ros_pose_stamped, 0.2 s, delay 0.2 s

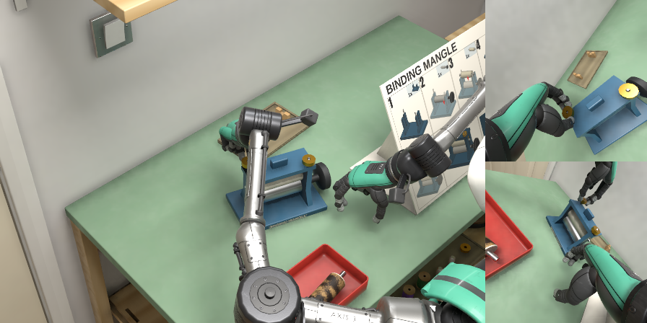R 434 18 883, 0 1 -100, 96 29 0, 59, tips 15 10 124, 24 84 126, 6 84 125, -10 40 66, -21 39 60. L 636 140 958, 0 0 -100, -90 43 0, 20, tips 15 -31 124, 24 -65 125, 7 -67 125, -10 -43 56, -22 -41 51. Base. Camera -108 850 1967, 52 -49 -70, -68 -74 1
right_pose: {position: {x: 0.4342, y: 0.0176, z: 0.8831}, orientation: {x: -0.594, y: -0.804, z: -0.002, w: 0.001}}
right_gripper: {position: 0.0591}
right_thumb: {thumb_x: 0.0152, thumb_y: 0.0097, thumb_z: 0.1241}
right_index: {index_x: 0.0239, index_y: 0.0837, index_z: 0.1256}
right_middle: {middle_x: 0.0064, middle_y: 0.0839, middle_z: 0.1251}
right_ring: {ring_x: -0.0099, ring_y: 0.0404, ring_z: 0.0662}
right_little: {little_x: -0.0210, little_y: 0.0390, little_z: 0.0595}
left_pose: {position: {x: 0.6359, y: 0.1397, z: 0.9581}, orientation: {x: -0.532, y: 0.847, z: 0.000, w: 0.000}}
left_gripper: {position: 0.0196}
left_thumb: {thumb_x: 0.0153, thumb_y: -0.0313, thumb_z: 0.1235}
left_index: {index_x: 0.0236, index_y: -0.0653, index_z: 0.1254}
left_middle: {middle_x: 0.0068, middle_y: -0.0665, middle_z: 0.1249}
left_ring: {ring_x: -0.0102, ring_y: -0.0427, ring_z: 0.0556}
left_little: {little_x: -0.0219, little_y: -0.0414, little_z: 0.0508}
base: {forward: 0.0000, left: 0.0000, turn_left: 0.000}

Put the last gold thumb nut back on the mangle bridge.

right_pose: {position: {x: 0.4340, y: 0.0176, z: 0.8832}, orientation: {x: -0.594, y: -0.804, z: -0.002, w: 0.001}}
right_gripper: {position: 0.0594}
right_thumb: {thumb_x: 0.0151, thumb_y: 0.0103, thumb_z: 0.1241}
right_index: {index_x: 0.0239, index_y: 0.0830, index_z: 0.1256}
right_middle: {middle_x: 0.0064, middle_y: 0.0832, middle_z: 0.1251}
right_ring: {ring_x: -0.0099, ring_y: 0.0405, ring_z: 0.0658}
right_little: {little_x: -0.0208, little_y: 0.0390, little_z: 0.0596}
left_pose: {position: {x: 0.6359, y: 0.1395, z: 0.9563}, orientation: {x: -0.532, y: 0.847, z: 0.000, w: 0.000}}
left_gripper: {position: 0.0044}
left_thumb: {thumb_x: 0.0156, thumb_y: -0.0404, thumb_z: 0.1206}
left_index: {index_x: 0.0225, index_y: -0.0623, index_z: 0.1243}
left_middle: {middle_x: 0.0061, middle_y: -0.0582, middle_z: 0.1216}
left_ring: {ring_x: -0.0104, ring_y: -0.0430, ring_z: 0.0553}
left_little: {little_x: -0.0215, little_y: -0.0414, little_z: 0.0508}
base: {forward: 0.0002, left: 0.0001, turn_left: 0.000}
